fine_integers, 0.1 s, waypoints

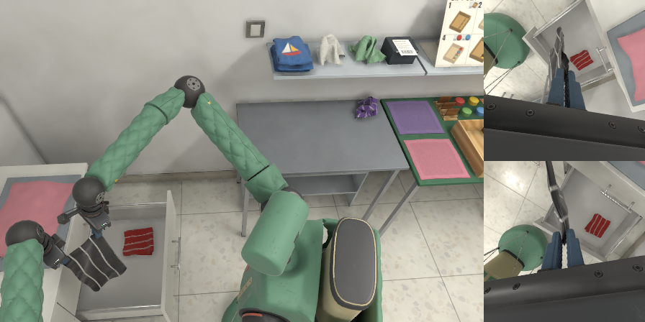R 668 8 1033, 11 16 -98, 87 -49 2, 9. L 728 113 1032, -6 -13 -99, 88 -48 1, 4. Base. Camera 123 429 2120, 10 -60 -79, -98 -21 3
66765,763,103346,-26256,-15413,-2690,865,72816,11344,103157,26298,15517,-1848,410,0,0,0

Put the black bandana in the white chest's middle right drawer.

69448,-3966,99563,-25396,-16810,-2773,475,73652,6811,100405,25288,16725,-1492,139,-2,17,10
